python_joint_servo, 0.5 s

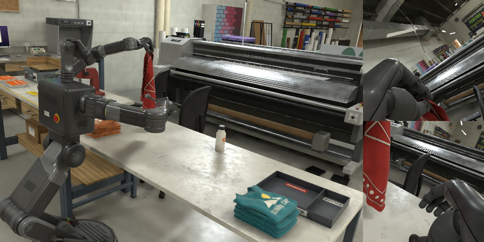R joints 88 79 -87 120 74 -23 41, 491 -227 215, 28 50 -82, 88 20 42, 46, tips 15 16 124, 21 77 126, 4 78 125, -13 78 121, -28 80 109. L joints 123 9 -84 75 33 -86 73, 627 18 552, 74 16 -65, -64 -14 -76, 0, tips 12 -39 124, 21 -49 125, 3 -51 126, -13 -47 122, -28 -49 109. Torso joints 280. Base. Camera -858 -1490 778, 73 60 -31, 65 -76 6
right.servo_j([1.533, 1.372, -1.514, 2.090, 1.283, -0.409, 0.720])
right.gripper.move(0.046)
right.move_thumb(0.015, 0.016, 0.124)
right.move_index(0.021, 0.077, 0.126)
right.move_middle(0.004, 0.078, 0.125)
right.move_ring(-0.013, 0.078, 0.121)
right.move_little(-0.028, 0.080, 0.109)
left.servo_j([2.149, 0.160, -1.464, 1.315, 0.568, -1.498, 1.268])
left.gripper.move(0.000)
left.move_thumb(0.012, -0.039, 0.124)
left.move_index(0.021, -0.049, 0.125)
left.move_middle(0.003, -0.051, 0.126)
left.move_ring(-0.013, -0.047, 0.122)
left.move_little(-0.028, -0.049, 0.109)
torso.move(0.280)
base.move(0.000, 0.000, 0.000)

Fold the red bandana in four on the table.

right.servo_j([1.458, 1.351, -1.473, 2.093, 1.118, -0.366, 1.091])
left.servo_j([2.169, 0.071, -1.500, 1.207, 0.546, -1.620, 1.293])
left.move_thumb(0.018, -0.068, 0.111)
left.move_index(0.019, -0.033, 0.118)
left.move_middle(0.005, -0.041, 0.121)
